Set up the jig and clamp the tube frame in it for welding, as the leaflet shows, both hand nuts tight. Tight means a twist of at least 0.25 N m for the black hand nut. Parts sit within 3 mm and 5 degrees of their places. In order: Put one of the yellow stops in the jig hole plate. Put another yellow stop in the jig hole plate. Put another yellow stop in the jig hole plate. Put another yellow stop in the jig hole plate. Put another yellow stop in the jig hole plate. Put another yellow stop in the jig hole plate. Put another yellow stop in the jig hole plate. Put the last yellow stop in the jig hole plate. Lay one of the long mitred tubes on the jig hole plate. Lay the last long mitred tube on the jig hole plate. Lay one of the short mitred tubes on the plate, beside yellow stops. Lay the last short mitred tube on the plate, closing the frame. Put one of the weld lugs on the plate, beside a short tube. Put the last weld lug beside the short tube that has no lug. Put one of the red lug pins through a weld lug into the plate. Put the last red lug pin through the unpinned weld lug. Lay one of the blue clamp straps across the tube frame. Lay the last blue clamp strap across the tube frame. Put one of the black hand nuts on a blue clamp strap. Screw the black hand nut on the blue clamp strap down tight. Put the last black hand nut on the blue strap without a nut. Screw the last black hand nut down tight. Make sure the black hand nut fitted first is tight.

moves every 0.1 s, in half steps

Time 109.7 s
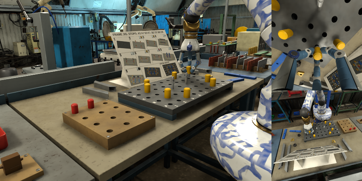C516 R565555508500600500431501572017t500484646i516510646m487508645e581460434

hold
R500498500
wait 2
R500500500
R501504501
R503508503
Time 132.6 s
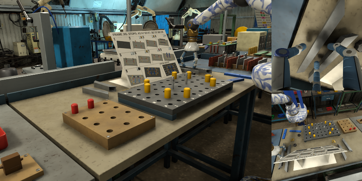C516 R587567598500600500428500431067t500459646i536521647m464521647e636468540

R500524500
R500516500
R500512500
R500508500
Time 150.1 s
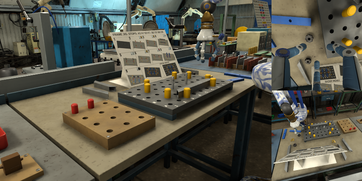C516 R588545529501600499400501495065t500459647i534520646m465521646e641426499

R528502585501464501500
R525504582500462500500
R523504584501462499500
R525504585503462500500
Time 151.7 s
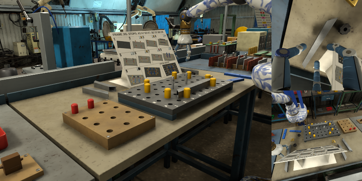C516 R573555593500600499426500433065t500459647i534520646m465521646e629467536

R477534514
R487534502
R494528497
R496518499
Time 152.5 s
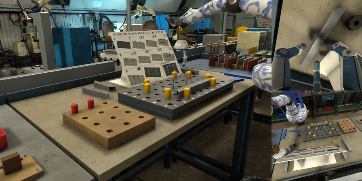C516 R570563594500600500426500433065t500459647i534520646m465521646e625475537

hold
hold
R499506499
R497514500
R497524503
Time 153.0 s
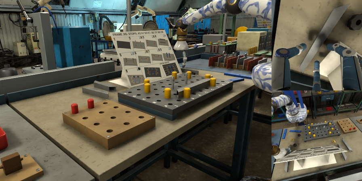C516 R569565594500600500426500433065t500459647i534520646m465521646e625476537

R497530503
R499530501
R500526500
R501518499
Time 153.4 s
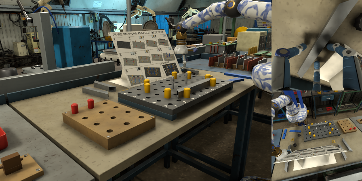C516 R569571595500600500426500433065t500459647i534520646m465521646e624480538

R501514499
hold
R500502500
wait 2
Rt500505500i496498500m504497500
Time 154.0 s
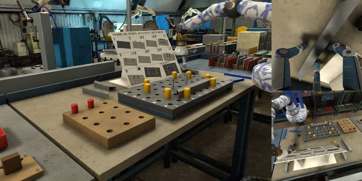C516 R569572595500600500426500433064t500460647i534520646m466521646e624481538

hold
Rt500505500i497498500
Rt500505500i497498500m504498500
Rt500505500i497498500m504498500
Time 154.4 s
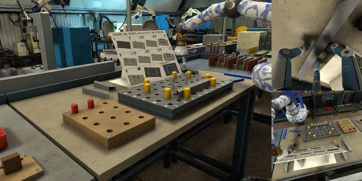C516 R569572595500600500426500433052t500467647i530518646m470517646e624481538

Rt500505500i497498500m504498500
Rt500505500i497498500m504498500
Rt500505500i497498500m504498500
Rt500505500i497498500m503498500
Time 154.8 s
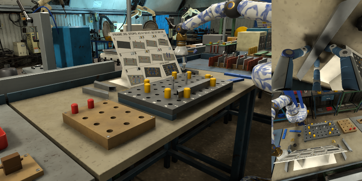C516 R569572595500600500426500433042t500473647i526515646m475515646e624481538

Rt500505500i497498500m503498500
Rt500501500i497498501m503498501
Rt500499500i497498501m503498501
Ri496498500m504497500
Ri495497500m505496500
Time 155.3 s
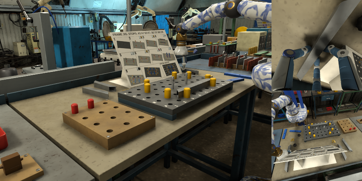C516 R569572594500600500426500433036t500473647i522513647m478513647e624481538

Ri495497500m506496500
Ri498499500
Ri501500500m507496499
Rm507495499
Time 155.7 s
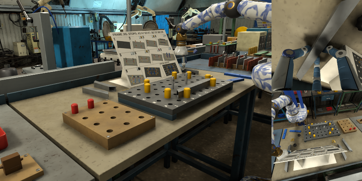C516 R569572594500600500426500433031t500473647i520512647m483511648e624481538

Rm507495499
Rm507494498
Rm507494498
Rt500507498i493496497m508493495
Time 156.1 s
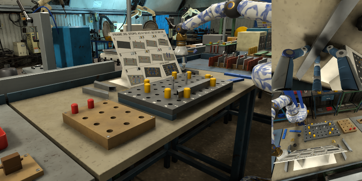C516 R569572594500600500426500433030t500472647i521512647m487509648e624481538

Rt500517494i482490491m517488489
Rt500524489i474485484m525483480
Rt500525488i479486486m523481481
Rt500525488i483487488m520482482
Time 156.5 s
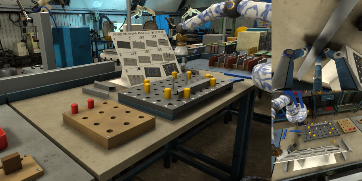C516 R569572595500600500426500433016t500474647i508509642m496508644e624481538

hold
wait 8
R500492500
R500484500
R500474500
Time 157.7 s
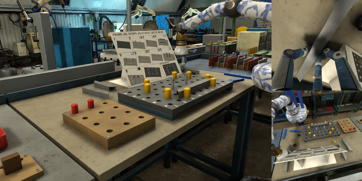C516 R569571595500600500426500433016t500474647i508509642m497509644e624480538

R500468500
R500458500
R501450499
R504442498
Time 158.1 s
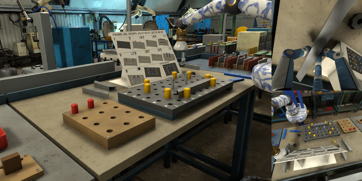C516 R569563594500600500426500433016t500474647i508509642m497509644e625476537

R507438495501504499500
R520438481500510500500
R534442466500514500500
R549454453500520500500
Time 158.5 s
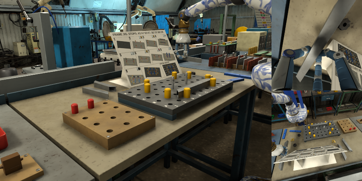C516 R573551591500600500422500437016t500474647i508509642m497509644e629463534

R556470442499524499500
R560478441499528499500
R557480444499528499500
R549482444499528499500
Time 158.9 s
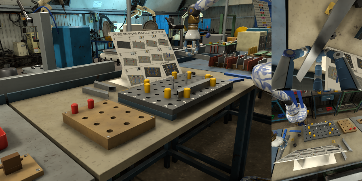C516 R584546579500600501412500453016t500474647i508509642m497509644e638445526

R539484443499528499500
R530486443499530499500
R522488444499530499500
R510488444499530499500
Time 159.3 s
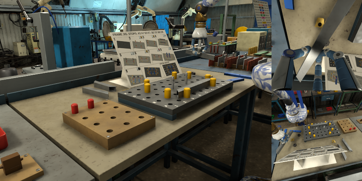C516 R591544568500600501404500472016t500474647i508509642m497509644e642436518

R502490445499530499500
R492492447499530499500
R485494448499528499500
R481496450499528499500
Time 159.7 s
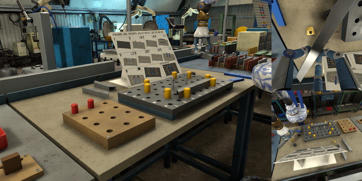C516 R591543556500600500400500493015t500474647i508509642m497509644e641431511

R480496451500530500500
R481496450500530500500
R481496450500528500500
R481496450499528499500
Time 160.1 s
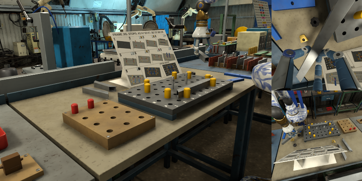C516 R587543546500600500401500515015t500474647i508509642m497509644e639429505

R480498451499528499500m518481483
R478498450500530500500
R475498447500530500500
R469496442499528501500
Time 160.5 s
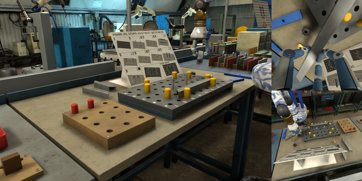C516 R582543535501600500406501535015t500474647i508509642m497509644e636428500

R460496437499528501500
R453496435500526500500
R449498437500522500500
R446500440500518500500
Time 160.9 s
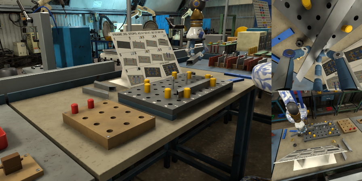C516 R573543522501600500415501552015t500474647i508509642m497509644e631429494

R442498444499516501500
R440500445499514501500
R435500446500512500500
R435500443500510500500
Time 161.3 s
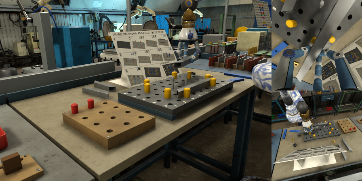C516 R560543510501600500421501561015t500474647i508509642m497509644e624432490

R437498445500508500500
R438498446499510501500
R440500450499510501500
R443500450499510501500
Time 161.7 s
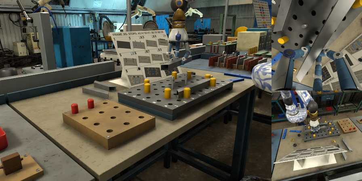C516 R547543499501600500425501566015t500474647i508509642m497509644e615438486

R448502453500508500500
R454502458501508501500
R459504465500506503500
R465510473499506501500
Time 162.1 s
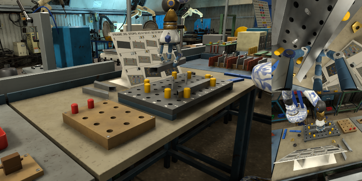C516 R537544490501600500429501571015t500474647i508509642m497509644e609444482

R475518480
R485524489500502500500
R494522495
R500518497
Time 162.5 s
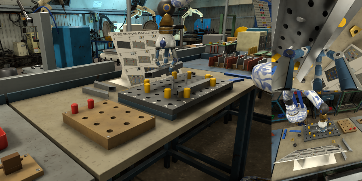C516 R533549487501600500431501572015t500474647i508508642m497508644e605448481

R501512499
R500506500
hold
hold
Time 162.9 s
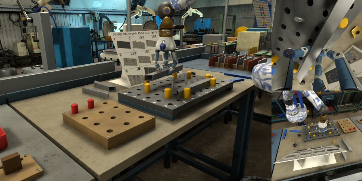C516 R533551487501600500430501572015t500474647i508508642m497508644e604449481

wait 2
R501498501499502501500
R501500501497504503500m518480483
R501500501497504503500
R500502503497504503500
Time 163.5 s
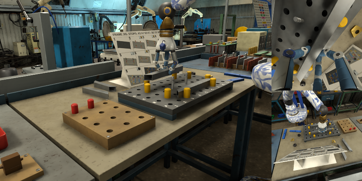C516 R533552487499600498432501573015t500474647i508508642m497508644e604449482

R502512504497504503500
R503520503
R501524501
R501524501
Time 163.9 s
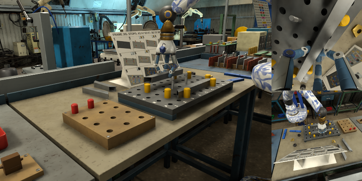C516 R533556488498600497433501575015t500474647i508508642m497508644e604450482

R501522501
R500516500
R501512499
R500508500
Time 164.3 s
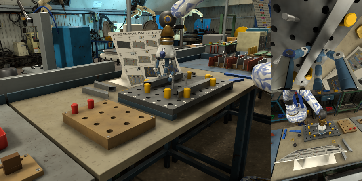C516 R533560488498600497433501574015t500474647i508508642m497508644e602452483

hold
hold
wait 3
R500498500
R500500500
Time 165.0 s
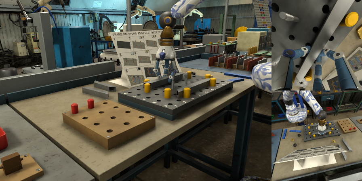C516 R533561488498600497433501574015t500474647i508508642m497508644e602452483

R499502501
R499500504m517479482
R499500504
R497498503
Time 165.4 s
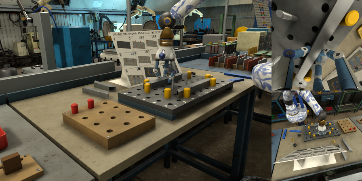C516 R533562488498600497433501574015t500474647i508508642m497508644e602453483

R497498503
R497500503
hold
R499502504
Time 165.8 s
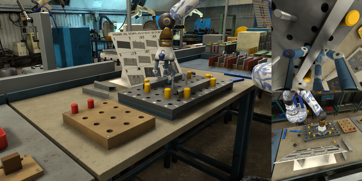C516 R532562488498600497433501574015t500473647i507508642m497507644e601454483

hold
hold
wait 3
R500498500500500500500
hold
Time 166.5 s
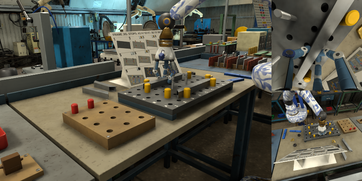C516 R532562488498600497433501574015t500473647i507508642m497507644e601454483

hold
hold
R500498500
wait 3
R500500500t500519492i489491492m513486488
Rt500506498i497497498m504495497
Rt500499500i501500500m499500500
Rt500499500i501501500m499501500
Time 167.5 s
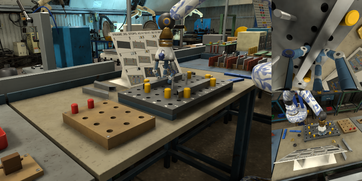C516 R532562488498600497433501574018t500471647i509509643m496509645e601454483

Rt500499500i501501500m498501500
Rt500498500i502501500
Rt500494499i508503501m491503500
Rt500489499i518507503m477509501
Rt500487500i521509504m468512501
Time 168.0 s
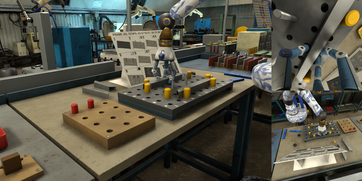C516 R532562488498600497433501574034t500464647i517512644m486512645e601454483

Rt500492500m479508501
Rt500499500i509504501m491503501
Rt500503500
Rt500504500i502501500
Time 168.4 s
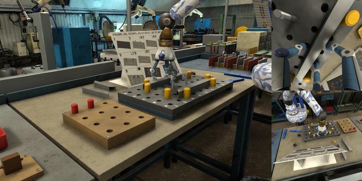C516 R532562488498600497433501574063t500458647i532519647m466520646e601454483

hold
hold
Ri501500500
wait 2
R500498500
R499490501
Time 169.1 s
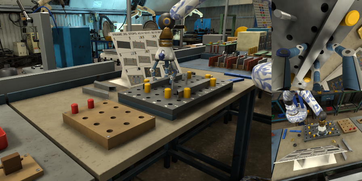C516 R532562488498600497433501574062t500461647i534519647m467520647e601454483

R499480501
R499466501
R500454500500502500500
R499442499501506499500
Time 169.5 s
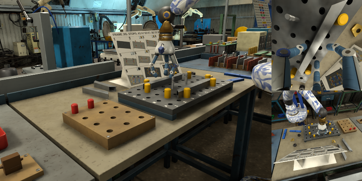C516 R532554489498600497434501575062t500461647i534519647m467520647e603451483

R500438497503512497500
R498442496503514497500
R501452496503514497500
R501464496503512497500
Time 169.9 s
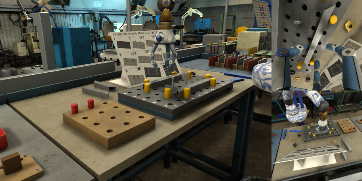C516 R532543488500600499441500581062t500461647i534519647m467520647e606447480

R501476496501510499500
R501486499
hold
R500500500
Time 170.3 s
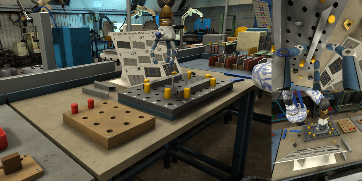C516 R532541487500600500444500583062t500461647i534519647m467520647e607446480

hold
R500500500
hold
R503500503 B500501500
R504500504 B500502500
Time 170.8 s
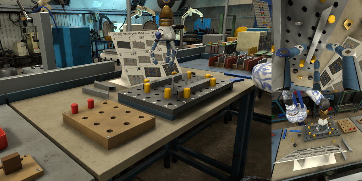C516 R532541488500600500444500583062t500461647i534519647m467520647e606446480

R504500504 B500503500
R506498505 B500504500
R506498508 B500505500
R507500510 B500506500
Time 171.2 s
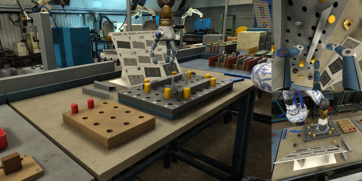C516 R532541488500600500444500583062t500461647i534519647m467520647e606445479

R510500509 B500507500
R512500511 B500508500
R512498511 B500508500
R512500514 B500509500
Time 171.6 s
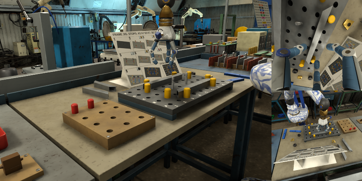C516 R532541488500600500444500583062t500461647i534519647m467520647e605443478

R513500515 B500509500
R513500515 B499510500
R516500515 B499511500
R518498516 B500512499
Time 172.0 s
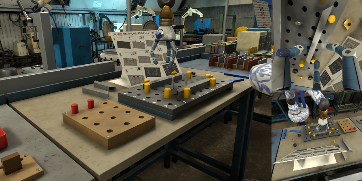C516 R532541487500600500444500583062t500461647i534519647m467520647e604442476

R516500518 B500513500
R518500522 B500514500
R521498519 B500514500
R519498520 B500514500
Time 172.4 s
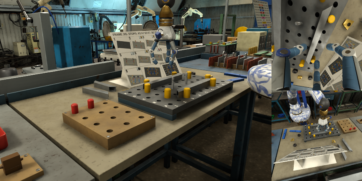C516 R532541488500600500444500583062t500461647i534519647m467520647e603439474

R521500522 B499514500
R521500522 B499515500
R524498522 B500516500
R522500523 B500517500
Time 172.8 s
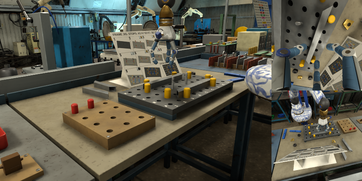C516 R532541487500600500444500583062t500461647i534519647m467520647e601437471

R524500524 B500517500
R524498524 B500517499
R525498526 B500517499
R524500527 B499518500
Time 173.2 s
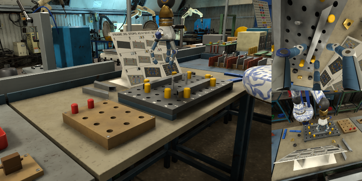C516 R532541488500600499444500583062t500461647i534519647m467520647e599435468

R525500526 B499518500
R527500524 B500518500
R527500527 B500518500
R524500527 B500518500
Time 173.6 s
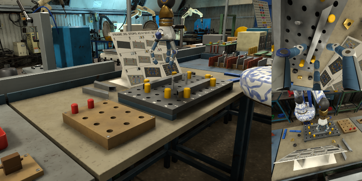C516 R532541488500600499444500583062t500461647i534519647m467520647e597433464

R524498524 B500518500
R527498527 B500518500
R527500527 B499519500
R525500526 B499518500
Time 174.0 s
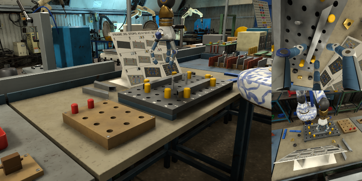C516 R532541488500600499444500583062t500461647i534519647m467520647e595432461

R524500524 B500518500
R525500526 B500518500
R525500526 B500518499
R525498523 B499518500
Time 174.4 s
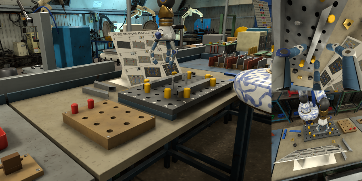C516 R532541488500600500444500583062t500461647i534519647m467520647e592431457

R525500526 B500517500
R524500524 B500517500
R522500523 B500516500
R521498522 B499516500
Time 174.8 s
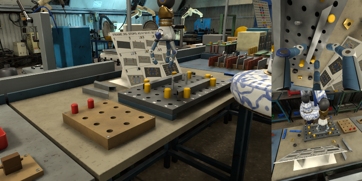C516 R532541488500600500444500583062t500461647i534519647m467520647e590430454

R524498522 B500516500
R522500523 B500516500
R519500520 B500514500
R519500520 B499514499
